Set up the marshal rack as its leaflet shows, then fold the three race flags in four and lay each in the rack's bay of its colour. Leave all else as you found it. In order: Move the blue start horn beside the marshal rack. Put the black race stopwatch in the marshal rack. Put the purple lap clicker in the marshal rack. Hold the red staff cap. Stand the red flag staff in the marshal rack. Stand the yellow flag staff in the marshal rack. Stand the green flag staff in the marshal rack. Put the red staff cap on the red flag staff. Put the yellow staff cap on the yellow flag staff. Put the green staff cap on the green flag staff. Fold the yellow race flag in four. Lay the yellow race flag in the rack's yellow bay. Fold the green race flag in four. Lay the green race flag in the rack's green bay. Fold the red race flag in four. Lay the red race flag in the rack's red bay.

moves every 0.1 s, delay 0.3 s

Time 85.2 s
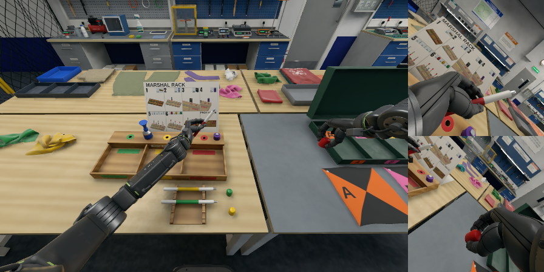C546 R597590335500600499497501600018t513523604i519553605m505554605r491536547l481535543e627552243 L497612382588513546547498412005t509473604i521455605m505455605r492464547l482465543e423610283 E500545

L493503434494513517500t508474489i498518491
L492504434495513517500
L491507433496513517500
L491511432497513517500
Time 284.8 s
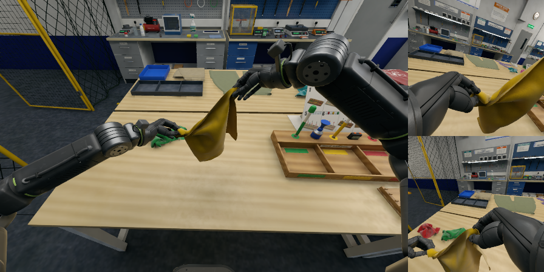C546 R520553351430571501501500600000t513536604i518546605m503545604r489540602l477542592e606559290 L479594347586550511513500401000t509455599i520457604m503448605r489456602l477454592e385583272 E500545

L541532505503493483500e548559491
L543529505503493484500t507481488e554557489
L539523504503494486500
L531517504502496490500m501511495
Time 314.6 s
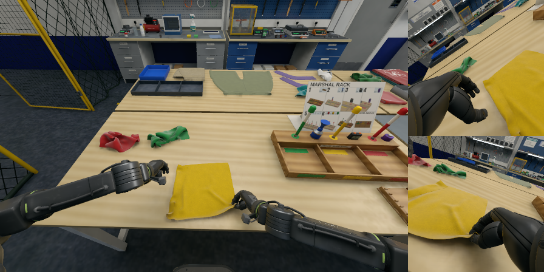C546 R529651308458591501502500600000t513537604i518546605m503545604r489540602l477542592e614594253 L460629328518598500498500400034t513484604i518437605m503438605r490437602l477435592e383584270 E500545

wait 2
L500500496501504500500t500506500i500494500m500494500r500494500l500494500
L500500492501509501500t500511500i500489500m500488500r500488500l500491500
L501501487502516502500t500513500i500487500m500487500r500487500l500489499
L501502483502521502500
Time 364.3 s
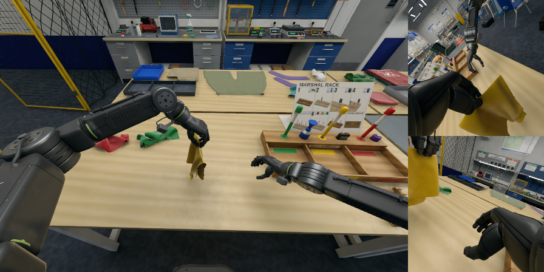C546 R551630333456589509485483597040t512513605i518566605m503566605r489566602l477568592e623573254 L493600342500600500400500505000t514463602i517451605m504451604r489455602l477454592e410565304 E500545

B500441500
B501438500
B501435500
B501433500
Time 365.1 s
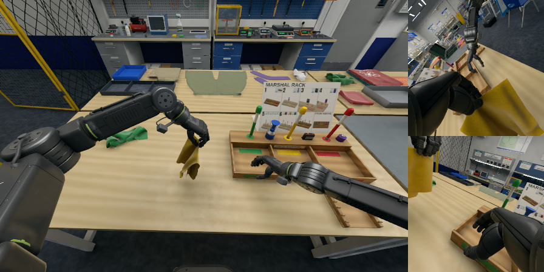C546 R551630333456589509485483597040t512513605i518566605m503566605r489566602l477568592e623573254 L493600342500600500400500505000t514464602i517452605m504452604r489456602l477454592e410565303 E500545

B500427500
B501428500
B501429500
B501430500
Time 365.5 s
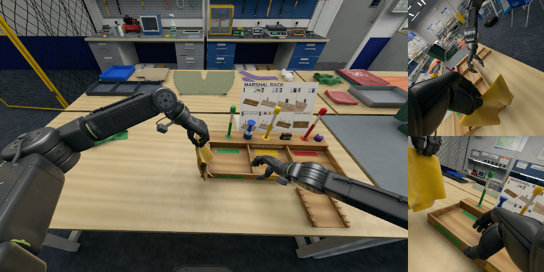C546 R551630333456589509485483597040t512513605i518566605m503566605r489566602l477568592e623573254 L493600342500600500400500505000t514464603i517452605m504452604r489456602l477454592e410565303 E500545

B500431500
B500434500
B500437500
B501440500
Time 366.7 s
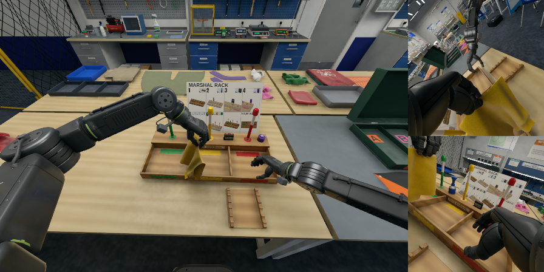C546 R550630333456589509485483597040t512513605i518566605m503566605r489566602l477568592e622573254 L493600342500600500400500505000t514464603i517452605m504452604r489456602l477454592e409565303 E500545

B500483500
B501488500
hold
hold
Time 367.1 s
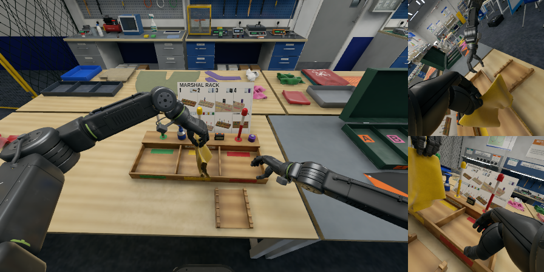C546 R550630333456589509485483597040t512513605i518566605m503566605r489566602l477568592e622573254 L493600342500600500400500505000t514464603i517452605m504452604r489456602l477454592e409565303 E500545

hold
hold
hold
hold
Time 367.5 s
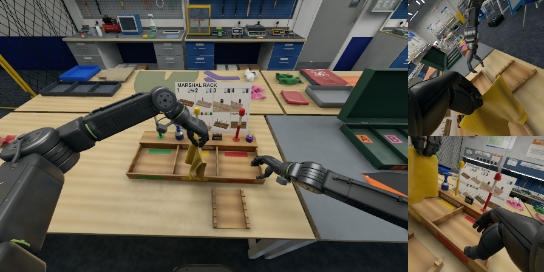C546 R550630333456589509485483597040t512513605i518566605m503566605r489566602l477568592e622573254 L493600342500600500400500505000t514464603i517452605m504452604r489456602l477454592e410565303 E500545

hold
hold
hold
hold
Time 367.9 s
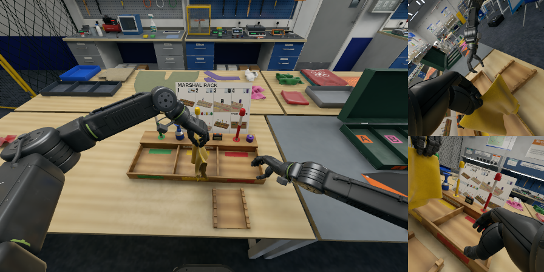C546 R551630333456589509485483597040t512513605i518566605m503566605r489566602l477568592e622573254 L493600342500600500400500505000t514464603i517452605m504452604r489456602l477454592e410565303 E500545

hold
hold
hold
hold
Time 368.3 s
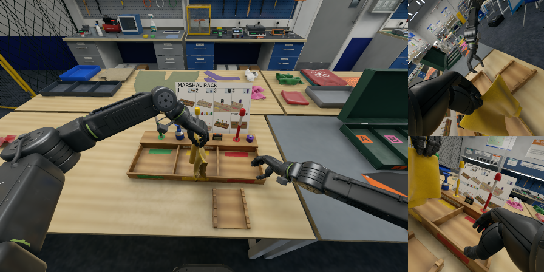C546 R551630333456589509485483597040t512513605i518566605m503566605r489566602l477568592e623573254 L493600342500600500400500505000t514464603i517452605m504452604r489456602l477454592e410565303 E500545

hold
L504500502500501500500
L509501506500502500500
L517502513500504500500
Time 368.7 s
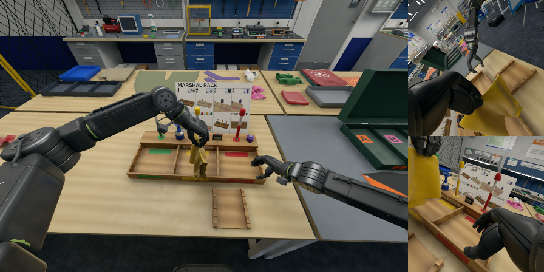C546 R551630333456589509485483597040t512513605i518566605m503566605r489566602l477568592e623573254 L493600342500600500400500505000t514464603i517452605m504452604r489456602l477454592e410565303 E500545

L522503518500505500500
L526503520501506500500
L527502521501506500500
L526502521501506500500e540494513
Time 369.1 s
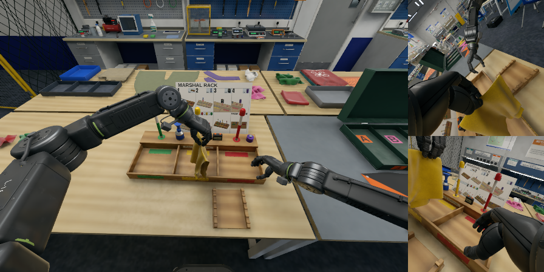C546 R551630333456589509485483597040t512513605i518566605m503566605r489566602l477568592e623573254 L497601345500600499400500509000t514464603i517452605m504452604r489456602l477454592e416566306 E500545

L526502522501506500500e541487512
L525504523501506500500e544486511
L525504522501506499500e545486509
L521503519501505499500
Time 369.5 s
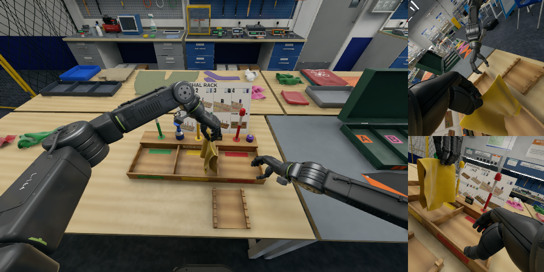C546 R551630333456589509485483597040t512513605i518566605m503566605r489566602l477568592e622573254 L506602352499600499401499516000t514464603i517452605m504452604r489456602l477454592e428564310 E500545

L517502514501504500500
L510501508
L504500503501501500500
hold
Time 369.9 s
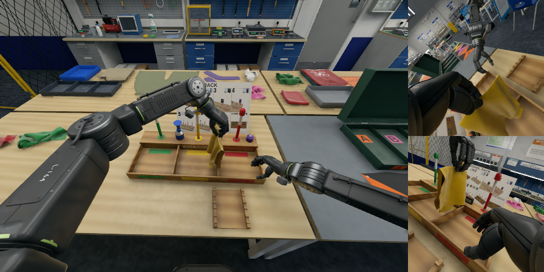C546 R550630333456589509485483597040t512513605i518566605m503566605r489566602l477568592e622573254 L513603359500600499402500522000t514464603i517452605m504452604r489456602l477454592e441561313 E500545

hold
L499499499
hold
hold
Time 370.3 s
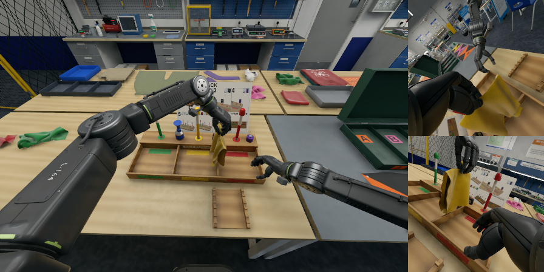C546 R550630333456589509485483597040t512513605i518566605m503566605r489566602l477568592e622573254 L515603360500600500403500523000t514464603i517452605m504452604r489456602l477454592e444560313 E500545

hold
hold
hold
hold
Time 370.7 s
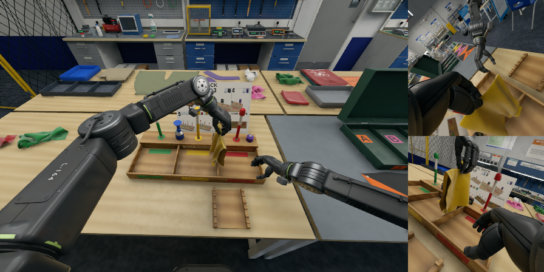C546 R550630333456589509485483597040t512513605i518566605m503566605r489566602l477568592e622573254 L515603360500600500403500523000t514464603i517452605m504452604r489456602l477454592e444560313 E500545

hold
hold
hold
hold
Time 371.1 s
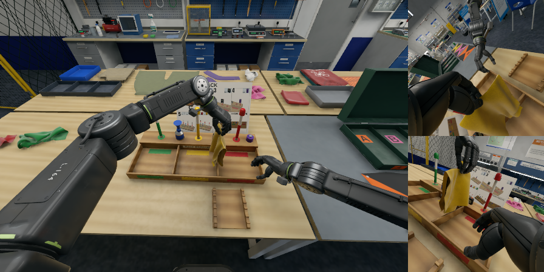C546 R550630333456589509485483597040t512513605i518566605m503566605r489566602l477568592e622573254 L515603360500600500403500523000t514464603i517452605m504452604r489456602l477454592e444560313 E500545

hold
hold
hold
L499505498
L499510498
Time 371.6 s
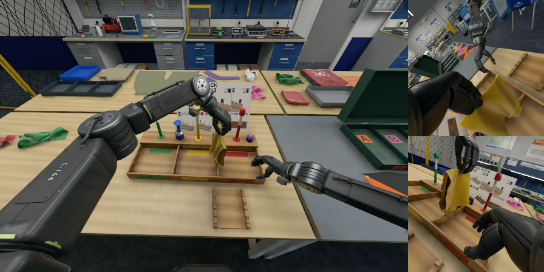C546 R550630333456589509485483597040t512513605i518566605m503566605r489566602l477568592e622573254 L515603360500600500403500523000t514464603i517452605m504452604r489456602l477454592e444560313 E500545

L497517497
L495521498
L492522498
L490520499
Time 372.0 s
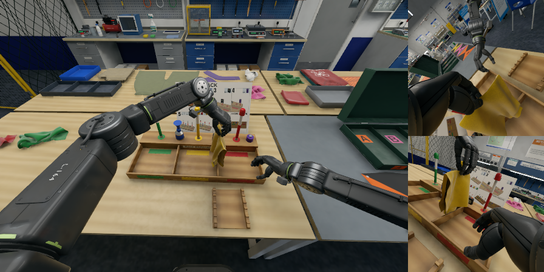C546 R550630333456589509485483597040t512513605i518566605m503566605r489566602l477568592e622573254 L515607360500600500403500522000t514464603i517452605m504452604r489456602l477454592e444562313 E500545

L488516499
L485511498
L481508498
L476505499
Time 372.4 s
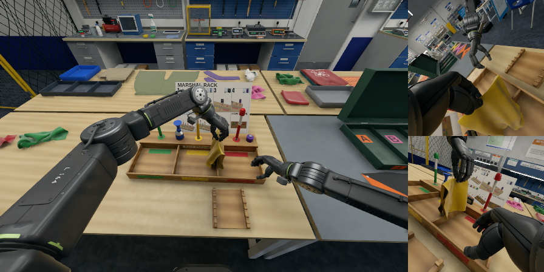C546 R550630333456589509485483597040t512513605i518566605m503566605r489566602l477568592e622573254 L512613360500600500403500523000t514464603i517452605m504452604r489456602l477454592e442566312 E500545

L474504499e482501498
L473505500e482501497
L475507499e483502496
L477509498500499500500e484504497
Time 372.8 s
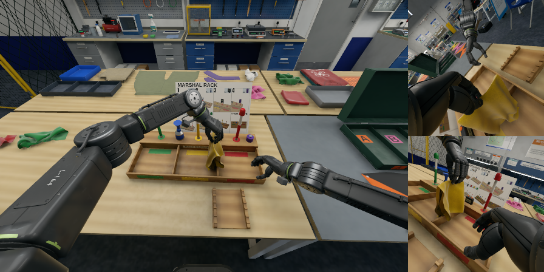C546 R550630333456589509485483597040t512513605i518566605m503566605r489566602l477568592e622573254 L505615360500600500403500523000t514464603i517452605m504452604r489456602l477454592e437568311 E500545

L479512498
L480514498500498500500
L482516498500498500500
L483518498500498500500
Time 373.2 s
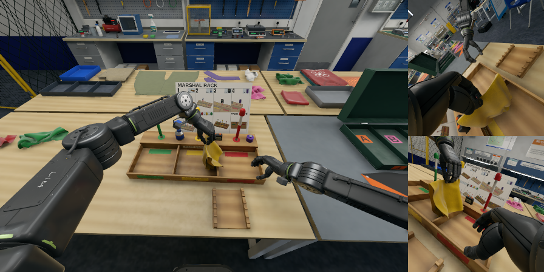C546 R551630333456589509485483597040t512513605i518566605m503566605r489566602l477568592e622573254 L499618360500600501402500522000t514464603i517452605m504452604r489456602l477454592e431568310 E500545

L486517499500498500500
L489515499
hold
L496504499
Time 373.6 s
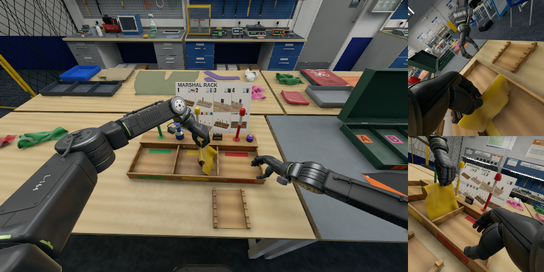C546 R551630333456589509485483597040t512513605i518566605m503566605r489566602l477568592e623573254 L494623360500600500402500520000t514464603i517452605m504452604r489456602l477454592e427571309 E500545

hold
hold
hold
hold
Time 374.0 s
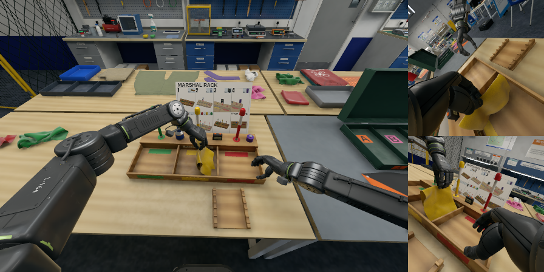C546 R551630333456589509485483597040t512513605i518566605m503566605r489566602l477568592e623573254 L492626360500600500402500519000t514464603i517452605m504452604r489456602l477454592e426572308 E500545

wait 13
L496503499
L493507500500499500500
L488512501
L485514502500498500500
L483516502
L482517501500498500500
L482518501
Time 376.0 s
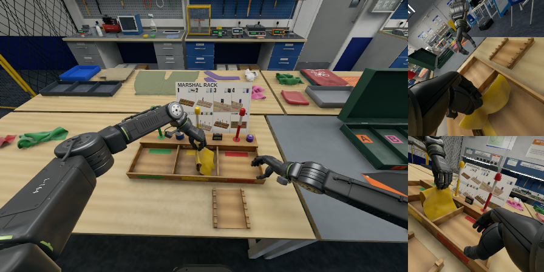C546 R551630333456589509485483597040t512513605i518566605m503566605r489566602l477568592e622573254 L489629360500600500402500518000t514464603i517452605m504452604r489456602l477454592e426574308 E500545

L483517501500498500500
L484517500
L484517499500498500500
L485517499
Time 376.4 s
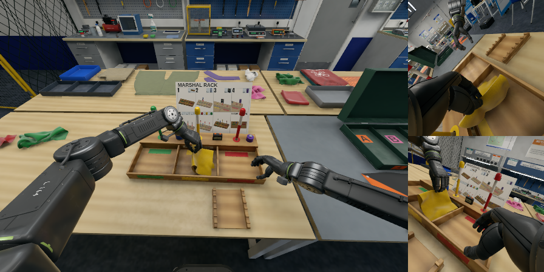C546 R551630333456589509485483597040t512513605i518566605m503566605r489566602l477568592e623573254 L485634361500600500401500517000t514464603i517452605m504452604r489456602l477454592e424577306 E500545

L485517499501498500500
L486517499
L486516499
L486516499500498500500e500504498
